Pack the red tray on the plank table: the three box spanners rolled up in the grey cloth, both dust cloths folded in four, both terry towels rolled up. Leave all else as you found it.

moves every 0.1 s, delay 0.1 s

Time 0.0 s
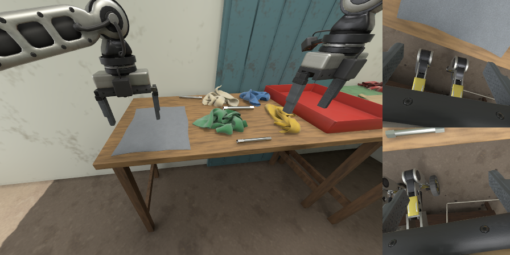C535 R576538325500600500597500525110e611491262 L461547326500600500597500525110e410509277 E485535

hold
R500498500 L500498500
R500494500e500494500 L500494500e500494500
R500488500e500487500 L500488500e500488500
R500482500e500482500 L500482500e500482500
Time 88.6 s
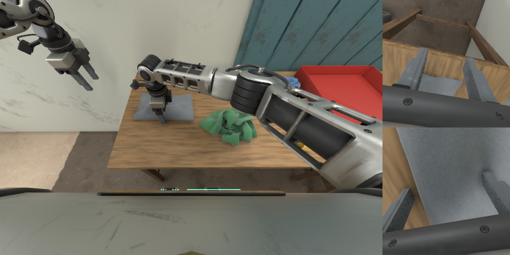C560 R470614334500600500500500600094e534550302 L407582346500600500500500600050e382522278 E500560

R501501500
R500501500500500500496
hold
R500500500500500500496
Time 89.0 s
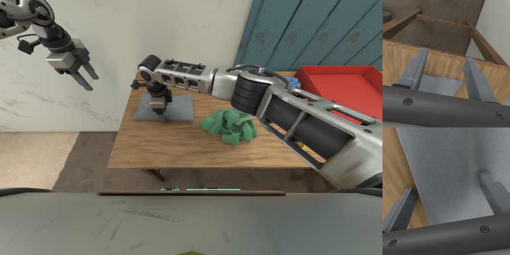C560 R470614334500600500500500600086e534550302 L407582346500600500500500600050e382522278 E500560

hold
R500500500500500500496
hold
R500500500500500500496
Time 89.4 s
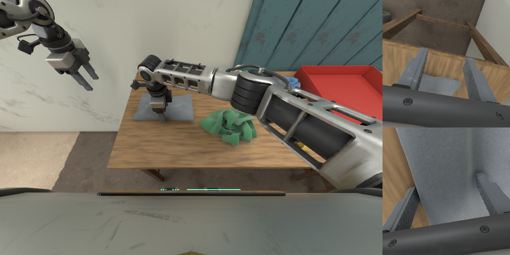C560 R470614335500600500500500600078e534550302 L407582346500600500500500600050e382522278 E500560

hold
R500500500499500500496
hold
R500500500500500500496
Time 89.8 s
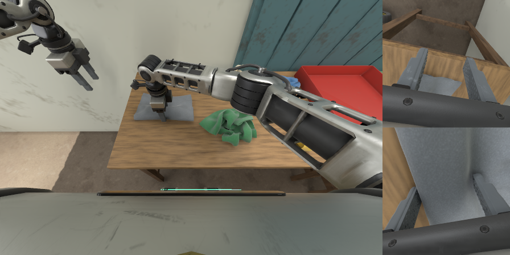C560 R470614335500600500500500600071e534550302 L407582346500600500500500600050e382522278 E500560

hold
hold
hold
R500500500500500500496
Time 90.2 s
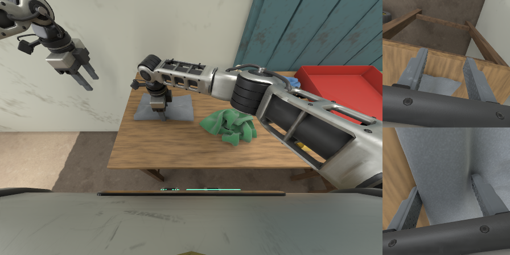C560 R470614335500600500500500600067e534550302 L407582346500600500500500600050e382522278 E500560

hold
R500501500500500500496
hold
R500501500500500500496
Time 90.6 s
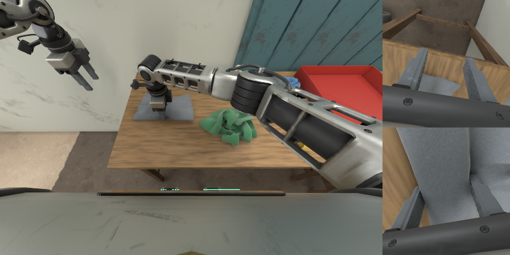C560 R470614335500600500500500600060e534550302 L407582346500600500500500600050e382522278 E500560

hold
hold
hold
R500500500499500500496
hold
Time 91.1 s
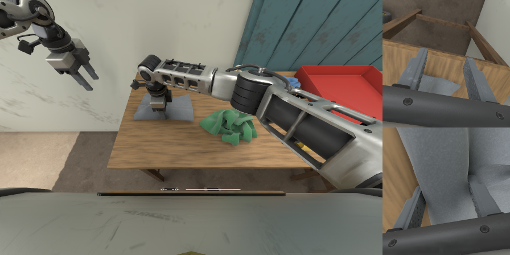C560 R470614335500600500500500600056e534550302 L407582346500600500500500600050e382522278 E500560

R500500500500500500496
hold
R500501500500500500496
hold
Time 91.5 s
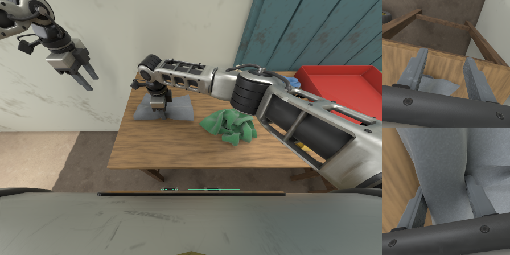C560 R470614335500600500499500600049e534550302 L407582346500600500500500600050e382522278 E500560

R500500500500500500496
hold
R500501500500500500496
hold
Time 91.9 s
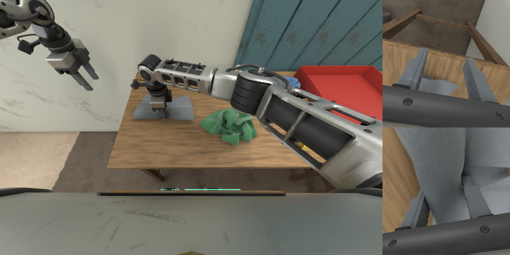C560 R470614335500600500499500600042e534550302 L407582346500600500500500600050e382522278 E500560

R500501499500500500496
hold
R501501500500500500496
hold
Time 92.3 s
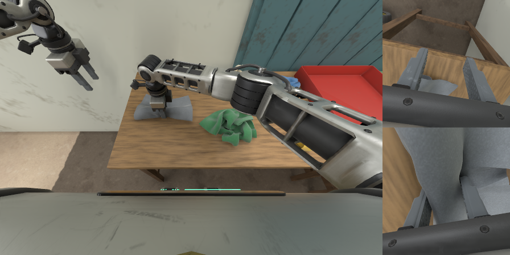C560 R470614335500600500499500600038e534550302 L407582346500600500500500600050e382522278 E500560

R500500500499500500496
hold
R500500500500500500496
hold
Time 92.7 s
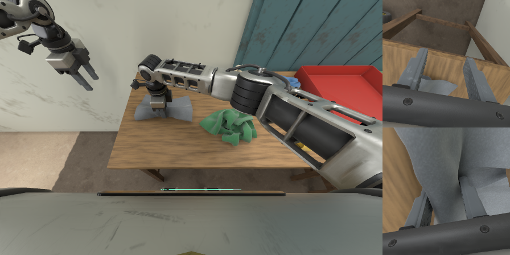C560 R470614335500600500499500600036e534550302 L407582346500600500500500600050e382522278 E500560

hold
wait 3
R500495500
R500489499
R500482499
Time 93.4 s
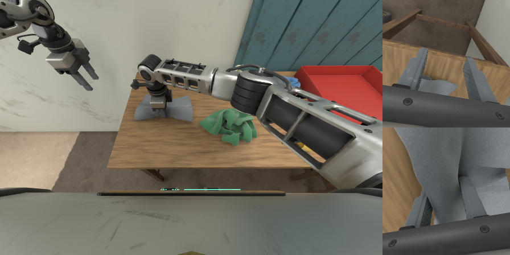C560 R470613334500600500499500600036e534550302 L407582346500600500500500600050e382522278 E500560

R501477499e505487506
R503470498
R505465497
R509462495
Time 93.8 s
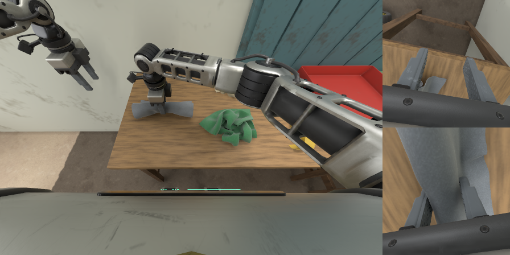C560 R471604334500600500499500600036e537546304 L407582346500600500500500600050e383522278 E500560

R513461493
R518461489
R520464487
R514477491
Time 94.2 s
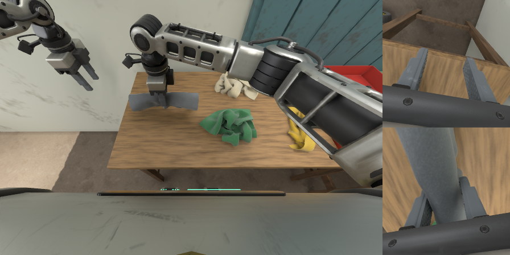C560 R476588331500600500499500600036e544540307 L407582346500600500500500600050e383522278 E500560

hold
hold
hold
R500499500
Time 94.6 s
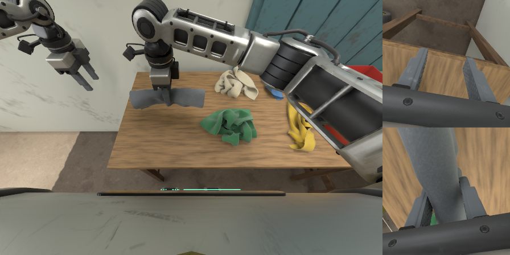C560 R480582328500600500499500600036e548538308 L407583346500600500500500600050e383522278 E500560

hold
hold
hold
hold
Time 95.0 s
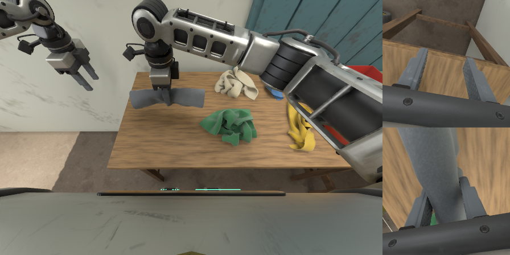C560 R480582329500600500499500600036e548538308 L407582346500600500500500600050e383522278 E500560

hold
hold
hold
hold
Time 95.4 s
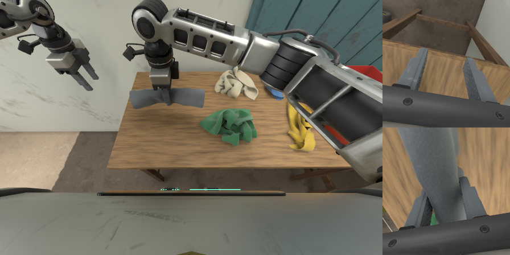C560 R480582329500600500499500600036e548538308 L407582346500600500500500600050e382522278 E500560

hold
hold
hold
hold
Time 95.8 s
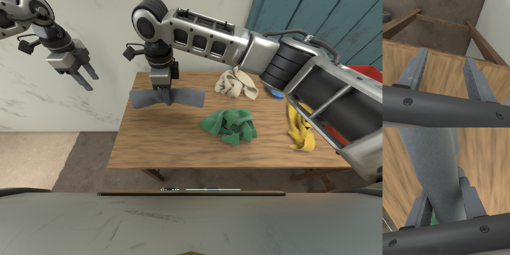C560 R480582329500600500499500600036e548538308 L407582346500600500500500600050e382522278 E500560

hold
hold
hold
hold
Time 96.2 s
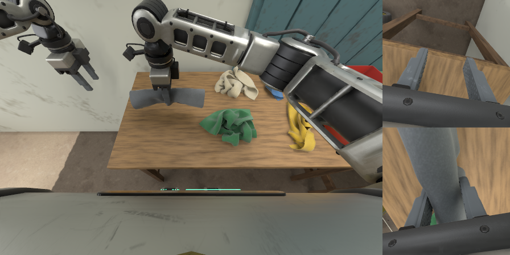C560 R480582329500600500499500600036e548538308 L407582346500600500500500600050e383522278 E500560

hold
hold
hold
hold
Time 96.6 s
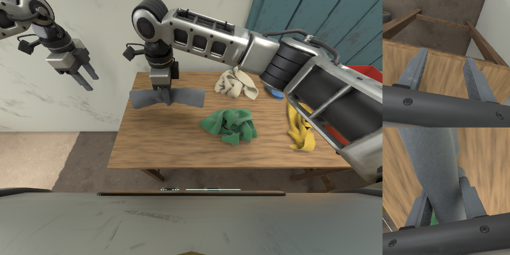C560 R480582329500600500499500600036e548538308 L407582346500600500500500600050e383522278 E500560

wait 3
R513492497500508500500
R527486494500515500500e528496502
R535485494500518500500e535487503
R535488495500517500500e535486501
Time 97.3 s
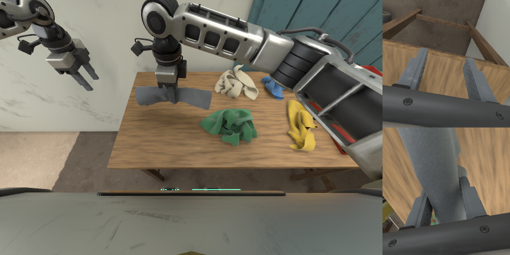C560 R487579327500600500513500599036e554538308 L407582346500600500500500600050e382522278 E500560

R535490496500517499500e534492498
R535491496500517499500e535491496
R535492497499517500500e534486495
R536493497499517500500e536490492
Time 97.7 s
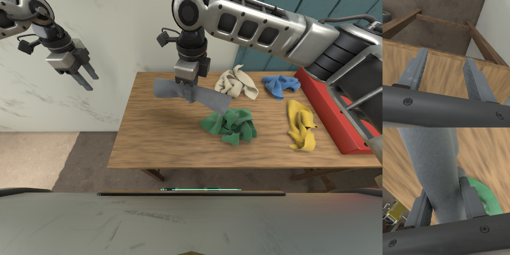C560 R502575325500600501538499593036e569533308 L407582346500600500500500600050e382522278 E500560

R536493497500517500500e534496490
R536494497500517500500e531497489
R536494498500517500500
R536494498500517500500
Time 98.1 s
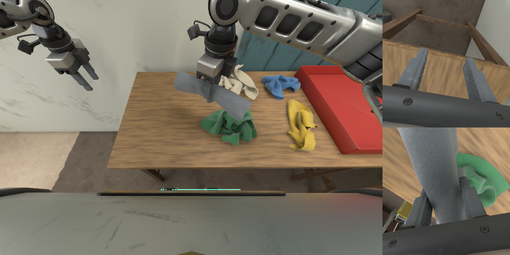C560 R517573324500600500560500580036e583530304 L407582346500600500500500600050e382522278 E500560

R536495498500517499500
R536496498499517499500
R536496498499517500500
R536496498500517500500
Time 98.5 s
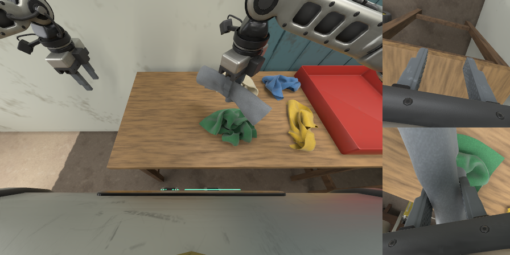C560 R532571323500600500578500562036e596530297 L407582346500600500500500600050e382522278 E500560

R536496498500517500500
R536497498500517500500
R536497498500517500500
R536497498500517499500
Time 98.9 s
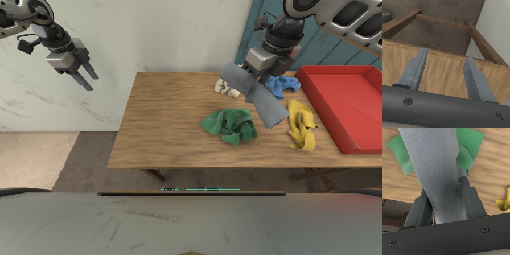C560 R546570322500600500590500544036e608530287 L407582346500600500500500600050e382522278 E500560

R536497499500517499500
R536498499500517500500
R537498498500517500500
R537498498500517500500
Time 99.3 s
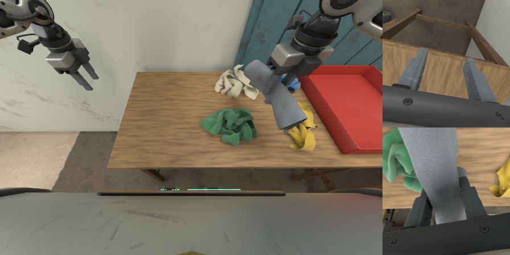C560 R563569322500600500599500516036e616529277 L407582346500600500500500600050e382522278 E500560

R536498499500517500500
R536498499500517500500
R536499499500517500500e511495477
R536499499500517499500e510494478
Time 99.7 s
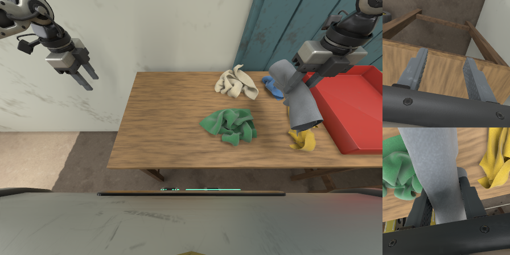C560 R579569321500600500600500491036e622528266 L407582346500600500500500600050e382522278 E500560

R536499499500517499500
R536499499500517500500
R536499499501517500500
R536499499501517500500
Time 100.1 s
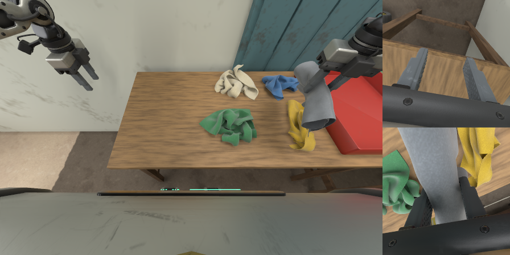C560 R592569321500600500595500469036e626526258 L407582346500600500500500600050e382522278 E500560

R536499499502517500500
R536500499503517500500
R536501499503517500500
R536500500503517500500
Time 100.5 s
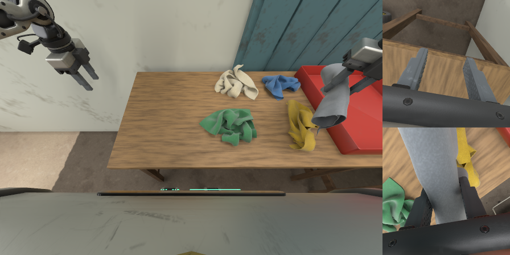C560 R610569320500600503583502444036e628525250 L407582346500600500500500600050e382522278 E500560

R536500500504517501500
R536501500504517501500
R536501500503517501500
R536501500503517501500
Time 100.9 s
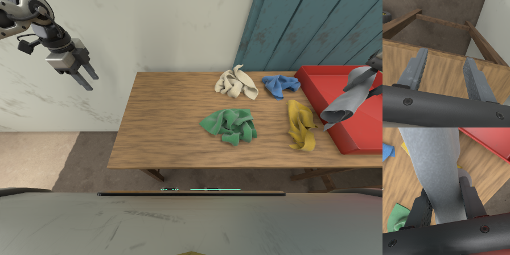C560 R623570320500600507568506427036e629524244 L407582346500600500500500600050e382522278 E500560

R536502500503517501500
R536502499503517501500
R536502500504517502500
R536502500504517502500
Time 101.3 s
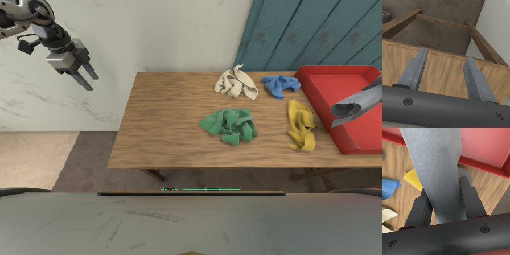C560 R641572320500599512545511411036e629524242 L407582346500600500500500600050e382522278 E500560

R536503500503517502500
R535504500503517502500
R535505500503517502500
R535506499503516502500
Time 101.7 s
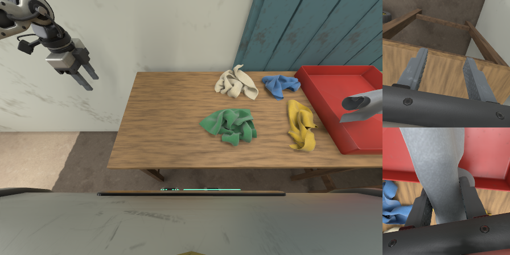C560 R656574320499598517521517404036e629525243 L407582346500600500500500600050e382522278 E500560

R535507500503514502500
R535508500503512502500
R533512500503507501500
R529514500503503500500
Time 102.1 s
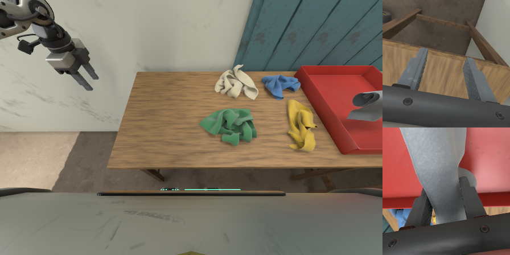C560 R669577320499598521502521402036e628527250 L407582346500600500500500600050e382522278 E500560

R518509500502500499505
hold
hold
hold
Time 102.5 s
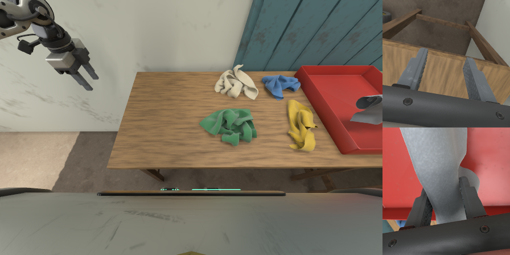C560 R678581320500597524500524403036e626528256 L407582346500600500500500600050e382522278 E500560

hold
hold
E496499
E477495
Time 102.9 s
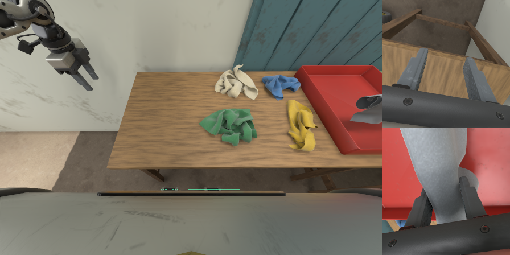C560 R678581320500597524500524403036e626528256 L407582346500600500500500600050e382522278 E500560

E447489
E412483
E384477
E369474
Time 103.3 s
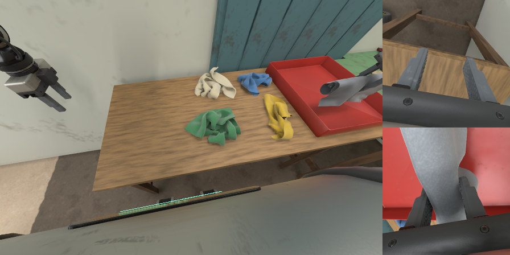C558 R660581349496597523517524404036e620529277 L389583327500600500482500598050e376523256 E490558

E370474
E388477
E420484
hold
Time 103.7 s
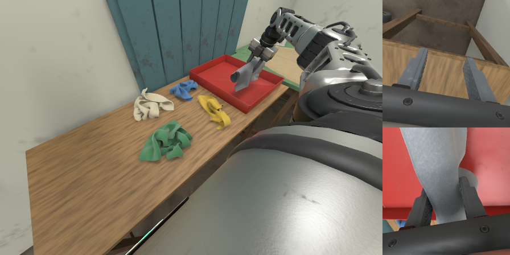C552 R577583413484597518564524427036e580531331 L356585255500600500434500575050e381525188 E459552

R500499500
hold
hold
hold
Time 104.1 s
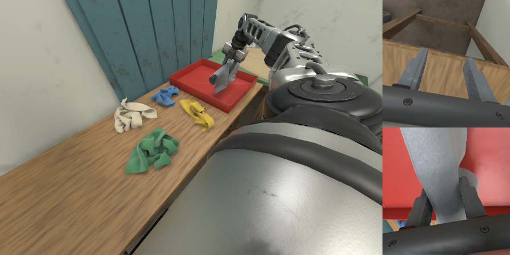C550 R547584422482597515575524438036e563532342 L353586232500600500423500564050e389525170 E450550

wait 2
R501514501500500501500
R502528502
R502532502
R501527501
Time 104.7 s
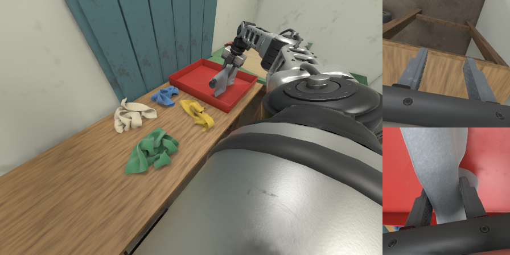C550 R548592423481597515574524438036e562534342 L353586232500600500423500564050e389525170 E450550

R503520498
R505516495
R509513493500500499500
R510512491499500499500
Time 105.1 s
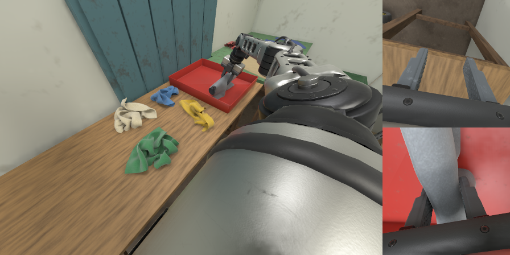C550 R549601422481597515574524438036e561537342 L353586232500600500423500564050e389525170 E450550

R512511490498500498500
R513512490498500498500
R512512490498500497500
R513511489497500497500
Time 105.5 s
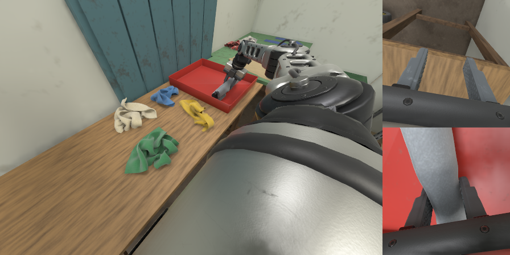C550 R554606418483598513575521437036e565538340 L353586232500600500423500564050e389525170 E450550

R512511489497500497500
R512511490497500496500
R511509491497500496500
R509506492497500497500e501498500
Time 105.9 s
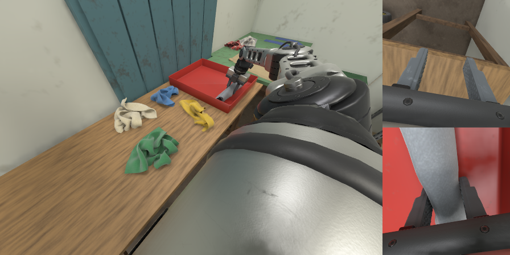C550 R559612414489599509576514436036e567538339 L353586232500600500423500564050e389525170 E450550

R506503495498500498500e500497500
hold
hold
hold
R500499500
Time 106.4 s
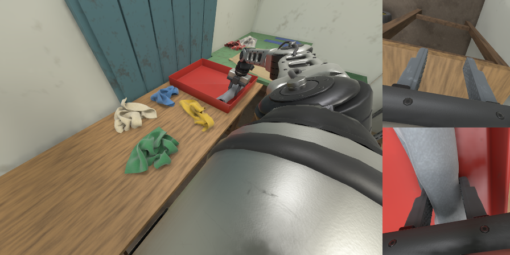C550 R561613412491599506576511436036e567538339 L353585232500600500423500564050e389525170 E450550

R501501499500500499500
R502503499
R503504498500500498500
R502503498
R501502499499500499500
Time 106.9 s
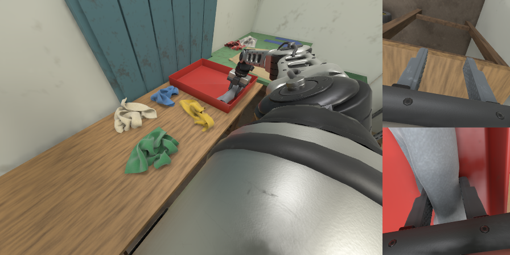C550 R562615412493600506576509436036e567538339 L353585232500600500423500564050e389525170 E450550

R500502500499500499500
R500502500499500499500
hold
hold
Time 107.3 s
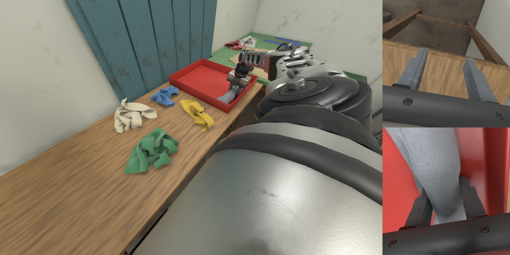C550 R562615411494600505576508436036e566539340 L353586232500600500423500564050e389525170 E450550

R500499500
hold
hold
R500500500
hold
R500499500
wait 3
R500500500500500500514
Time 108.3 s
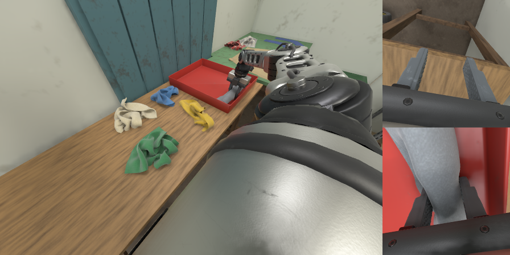C550 R562615411495600505577507436036e566539340 L353586232500600500423500564050e389525170 E450550

R500500500500500500504
hold
hold
R500500500500500500506
